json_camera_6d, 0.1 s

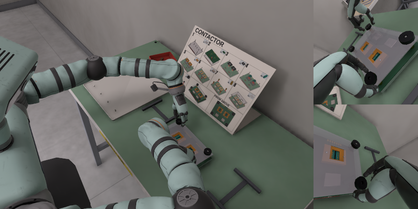R 90 207 823, 0 71 70, 99 8 -8, 23, tips 12 15 104, 13 64 105, 5 37 59. L 90 64 969, 0 71 70, -46 -62 64, 22, tips 13 -15 104, 13 -63 106, 6 -37 59. Base. Camera 1647, 0 -71 -70
{"right": {"position": [0.090, 0.207, 0.823], "rotation": [0.114, -0.697, 0.708, 0.993, 0.078, -0.083], "gripper": 0.023, "thumb": [0.012, 0.015, 0.104], "index": [0.013, 0.064, 0.105], "middle": [0.005, 0.037, 0.059]}, "left": {"position": [0.090, 0.064, 0.969], "rotation": [-0.889, 0.322, -0.325, -0.458, -0.622, 0.635], "gripper": 0.022, "thumb": [0.013, -0.015, 0.104], "index": [0.013, -0.063, 0.106], "middle": [0.006, -0.037, 0.059]}, "base": [0.000, 0.000, 0.000]}

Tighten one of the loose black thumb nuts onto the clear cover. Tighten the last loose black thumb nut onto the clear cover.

{"right": {"position": [0.090, 0.207, 0.824], "rotation": [-0.018, -0.701, 0.713, 1.000, -0.013, 0.012], "gripper": 0.023, "thumb": [0.012, 0.015, 0.104], "index": [0.013, 0.063, 0.105], "middle": [0.005, 0.037, 0.062]}, "left": {"position": [0.090, 0.064, 0.969], "rotation": [-0.821, 0.401, -0.407, -0.571, -0.574, 0.587], "gripper": 0.022, "thumb": [0.013, -0.015, 0.104], "index": [0.013, -0.063, 0.106], "middle": [0.006, -0.037, 0.062]}, "base": [0.000, 0.000, 0.000]}
